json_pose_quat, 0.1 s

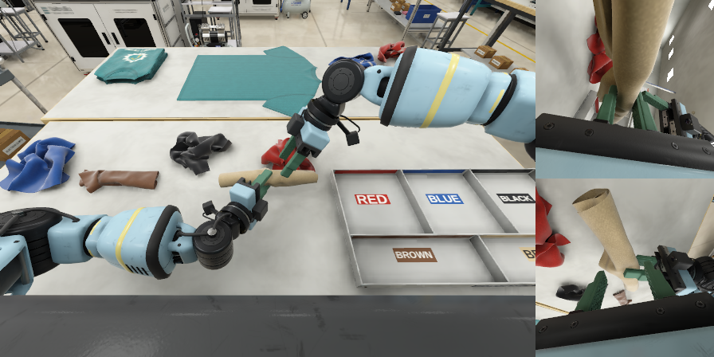R 499 -43 989, -15 47 -87, -99 0 17, 57. L 485 2 943, 87 -47 -16, 18 -1 98, 23. Base. Head 0 52. Camera 161 0 1361, 62 0 -79, 0 -100 0
{"right": {"position": [0.499, -0.043, 0.989], "rotation": [0.110, -0.670, 0.698, 0.228], "gripper": 0.057}, "left": {"position": [0.485, 0.002, 0.943], "rotation": [0.568, 0.638, 0.417, 0.310], "gripper": 0.023}, "base": [0.000, 0.000, 0.000], "head": [0.000, 0.908]}

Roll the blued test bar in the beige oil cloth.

{"right": {"position": [0.498, -0.043, 0.989], "rotation": [0.111, -0.670, 0.698, 0.227]}, "left": {"position": [0.484, 0.003, 0.945], "rotation": [0.570, 0.637, 0.417, 0.311], "gripper": 0.014}, "head": [-0.001, 0.907]}
